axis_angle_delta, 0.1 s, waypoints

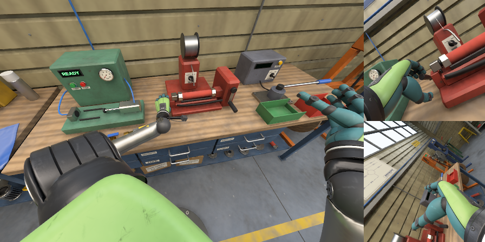R 519 -28 1267, 56 82 14, 82 -57 -2, 96, tips 15 -12 123, 21 106 124, 4 106 125, -13 107 122, -28 104 102. L 464 501 946, 52 48 -71, -42 -58 -70, 57, tips 15 -11 124, 21 -82 125, 4 -84 125, -12 -83 122, -28 -85 109. Camera 107 53 1449, 48 45 -75, 68 -73 0

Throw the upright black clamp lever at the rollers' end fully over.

left position: -0.4 -0.7 -1.6; rotation: 0.15 -0.01 -0.99 0.1; gripper: 5.6; thumb: 0.0 0.0 0.0; index: 0.0 0.1 0.0; middle: 0.0 0.4 -0.1; ring: 0.0 0.0 0.0; little: 0.0 0.0 0.0
